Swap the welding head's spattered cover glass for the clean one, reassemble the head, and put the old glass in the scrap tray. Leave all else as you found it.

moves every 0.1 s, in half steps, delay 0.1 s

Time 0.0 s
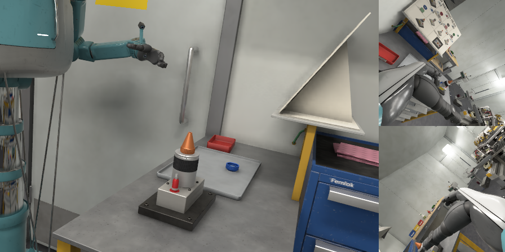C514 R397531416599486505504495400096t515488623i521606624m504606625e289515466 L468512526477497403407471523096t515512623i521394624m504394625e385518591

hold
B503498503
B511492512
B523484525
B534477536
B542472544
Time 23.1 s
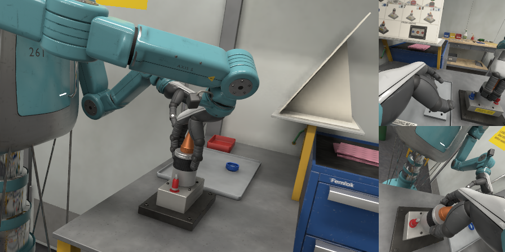C514 R508559416500600499460500592049t514513625i525577625m506577626e453501377 L508550459508569428401500489035t515488624i515419625m506457574e433559529

R498500498500596500500i499506500m500506500
R498500500502600500500t501498500i500505500m500504500e444490403
R500500502502596498500t501500500i500501500m500501500
R500500500502588498500
R500500500502578500500t500501500
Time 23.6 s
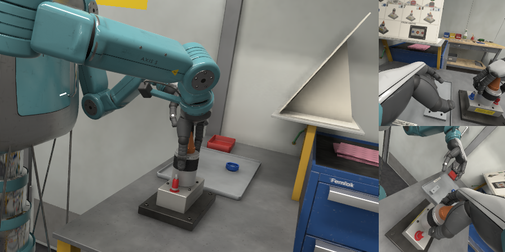C514 R508559416500600498549502587057t515510624i524583625m506583626e441497355 L508550459508569428401500489035t515488624i515419625m506457574e433559529

R498500500502572500500
R498500502502572500500
R498500502502572500500
R502498500502574500500
R502498500500584498500
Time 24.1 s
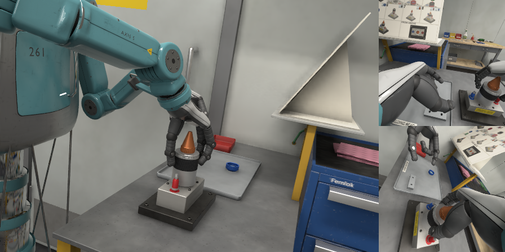C514 R508559416499600499589501545056t515511624i524583625m506583626e440493353 L508550459508569428401500489035t515488624i515419625m506457574e433559529

R502500500500598498500
R502500500500606498500
R502500500500608500500e543520566
R502500500500608500500
R500500500498608500500
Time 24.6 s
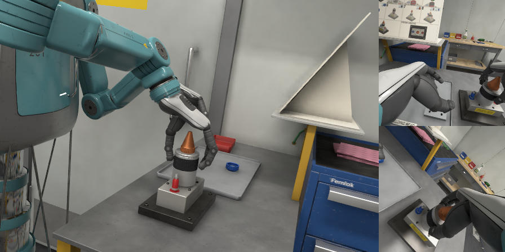C514 R509559416500600501591500458056t515511624i524583625m506583626e448499366 L508550459508569428401500489035t515488624i515419625m506457574e433559529

R498500500498608500500e538520591
R496502500498606502500e534510593
R496502500498606502500e532488593
R498502500498606502500e528474598
R500498500498606500500
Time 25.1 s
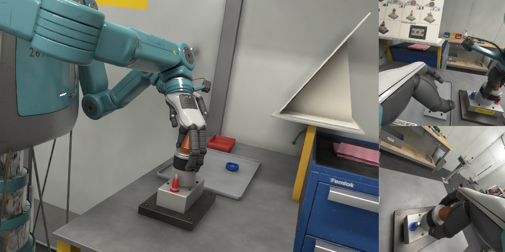C514 R508559416500600500516500401056t515511625i524583625m506583626e457499390 L508550459508569428401500489035t515488624i515419625m506457574e433559529

R500498502500602500500
R496500500500586500500e503502584
R498500500500564500500
R502500500500548498500
R500502500500528500500
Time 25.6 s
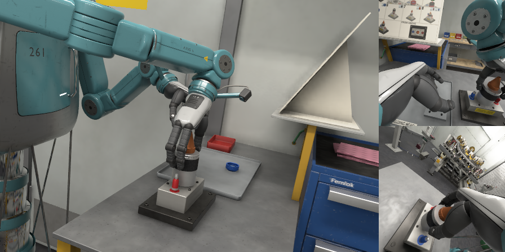C514 R508559416500600501440500420056t515511625i524583625m506583626e457499412 L508550459508569428401500489035t515488624i515419625m506457574e433559529

R500500498498510500500
hold
hold
R500500500500500500500
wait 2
R500500500500498500500t500505500i500495500m500495500
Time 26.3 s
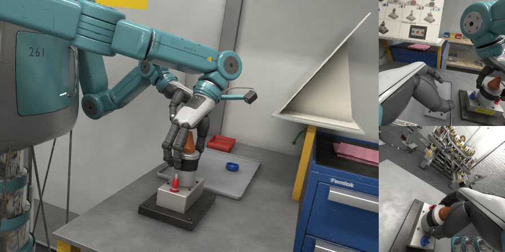C514 R508559416500600500436500423056t515511625i524583625m506583626e457499416 L508550459508569428401500489035t515488624i515419625m506457574e433559529

R500500500500496500500
R500500500500494500500i500495500m500494500
R500500500500494500500t500499500i500495500m500494500
R500500498500494500500i500495500m500494500
R500500500500494500500t500506500i500498500m500497499
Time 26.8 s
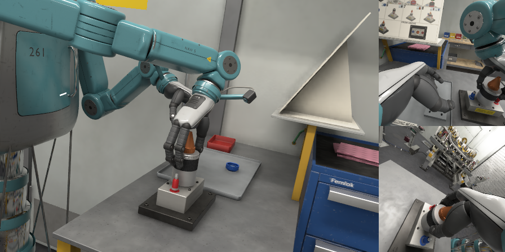C514 R508559416500600500439500421048t515513625i524576626m506576626e457499412 L508550459508569428401500489035t515488624i515419625m506457574e433559529

R502500500500488500500t501520497i499494498m500494497
R502500502500480500500t502531493i499488497m500489495
R502500500500462500500t502532492i499485497m500486495
R500500498500442500500t501532491i498483496m499483495e503490429
R502500498500420500500t501531492i498483497
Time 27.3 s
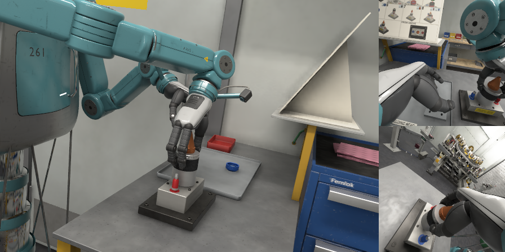C514 R508559416500600500464500407044t516517624i524576625m506575625e458499402 L508550459508569428401500489035t515488624i515419625m506457574e433559529

R502500498500404500500
R502498498500396500500
R502500498500396502500e485468415
R502500500500396502500
R500500500500396502500
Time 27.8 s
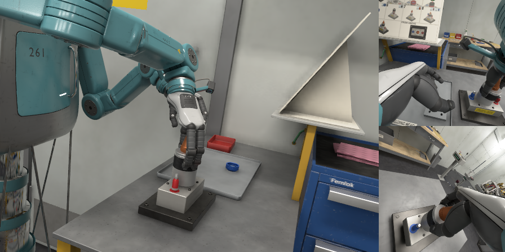C514 R508559416500600500552500415044t515516625i524575625m505574625e455492379 L508550459508569428401500489035t515488624i515419625m506457574e433559529

R500500500500394500500e467472415
R500500500500394500500
R500500500500396502500
R500500500502396502500e457482432
R500500500502398500500
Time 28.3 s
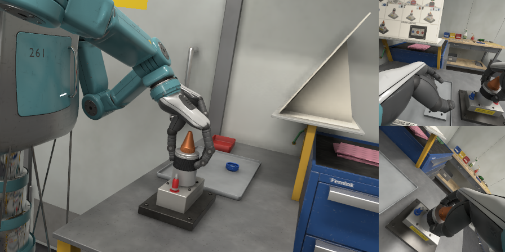C514 R508558416500600500600500493044t516516625i524575625m505574625e445487359 L508550459508569428401500489035t515488624i515419625m506457574e433559529

R498500500500404500500e474474467
R498500500500416500500e489464487
R500500500502430502500
R500500498502440502500
R500500498500442500500
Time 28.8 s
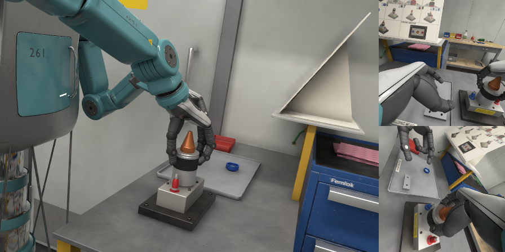C514 R508558416500600500582500557043t515516624i524575625m505575625e442481355 L508550459508569428401500489035t515488624i515419625m506457574e433559529

R502500500500440500500e495560492
R500500500500436500500e498584500
R500500500500432500500e504586516
R500500498500418500500
R500500498500404500500
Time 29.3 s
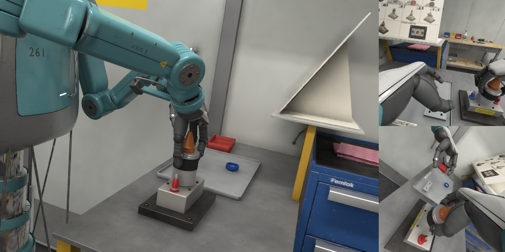C514 R508558416500600500528500596043t516516625i524575625m505575625e443498358 L508550459508569428401500489035t515488624i515419625m506457574e433559529

R500500498500398500500
R500500498498400500500
R500500500498416500500
R500500500498432500500t500532491i498483496m501484495
R500500500498454498500
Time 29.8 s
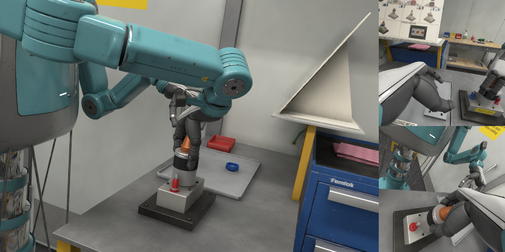C514 R508558416499600501451499587044t515516624i524575625m505575625e456500386 L508550459508569428401500489035t515488624i515419625m506457574e433559529

R500500500498478498500
hold
hold
hold
R500500500498502500500t501525495i498488498m500488497
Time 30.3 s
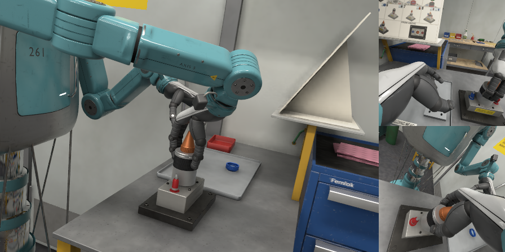C514 R508558416500600500443500582044t514516624i524575625m506575625e457499392 L508550459508569428401500489035t515488624i515419625m506457574e433559529

R500500500500504500500t500509499i499496499m500496499
R502500500500510500500t500499500i500501500m500501500
R502500500500516500500t500499500i500501500m500501500
R502500500500536500500t500499500i500501500m500501500
R502500498500558500500t500499500i500502500m500502500e467506397
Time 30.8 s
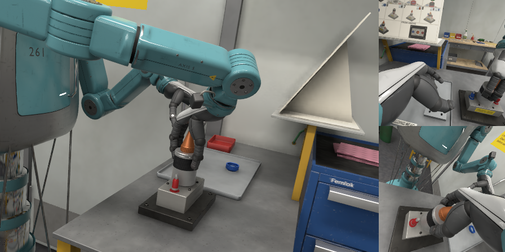C514 R508558417500600500455500589048t514513625i524577625m506577626e455500383 L508550459508569428401500489035t515488624i515419625m506457574e433559529

R500500496500582500500t501496500i500506500m500506500
R498500498500596500500i499507500m500507500
R498500500502600498500t501498500i499505500m500504500e443490401
R500500500502596498500i500501500m500501500
R500500500502588500500t500501500i500499500m500499500
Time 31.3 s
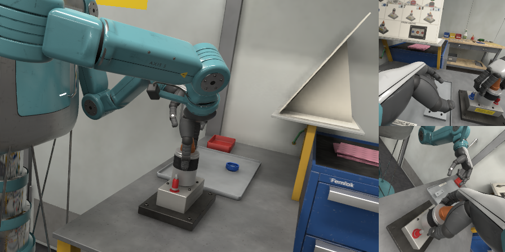C514 R508558416500600498535502594058t515510625i524584625m506583626e443498357 L508550459508569428401500489035t515488624i515419625m506457574e433559529

R500500500502578500500
R500500500502572500500t500501500i500499500
R498498502502572500500
R498500500502572500500
R502500500502574500500
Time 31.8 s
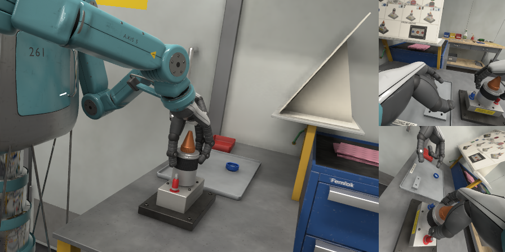C514 R508558416499600499582501557057t515511625i524583625m506582626e440492352 L508550459508569428401500489035t515488624i515419625m506457574e433559529

R502500500500586500500
R502498500500598498500
R502498500500606498500
R502500500500608498500e543520566
R502500500498608500500
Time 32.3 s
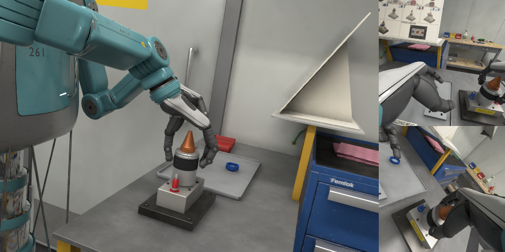C514 R508558416500600501594500467057t515511625i524583625m506582626e446497362 L508550459508569428401500489035t515488624i515419625m506457574e433559529

R500500500498608500500
R498502500498608502500e538522591
R496502500498606502500e534510593
R496502500498606502500e532486593
R498500500500606502500e526474592
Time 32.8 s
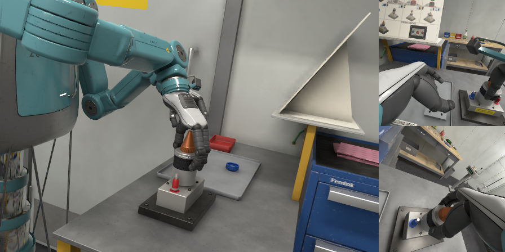C514 R508558416500600500535500406057t515511625i524583625m506582626e456500385 L508550459508569428401500489035t515488624i515419625m506457574e433559529

R500498500500606500500
R500498502498602500500e506502596
R496502502498584500500
R498500500500564500500
R500502498500550500500
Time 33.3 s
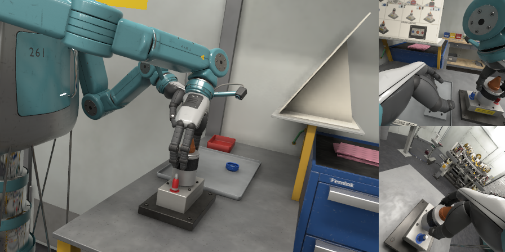C514 R508558416500600500451500413057t515511625i524583625m506582626e458499407 L508550459508569428401500489035t515488624i515419625m506457574e433559529

R500500498500530500500
hold
hold
hold
hold
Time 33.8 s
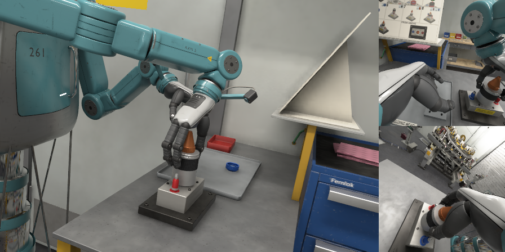C514 R508558416500600500436500423057t515511625i524583625m506582626e457499414 L508550459508569428401500489035t515488624i515419625m506457574e433559529

R502500500500498500500t500505500i500495500m500495500
R502502500500496500500
R500500500500494500500i500495500m500495500
R500500500498494500500t500499500i500495500m500494500
R500500500500494500500i500495500
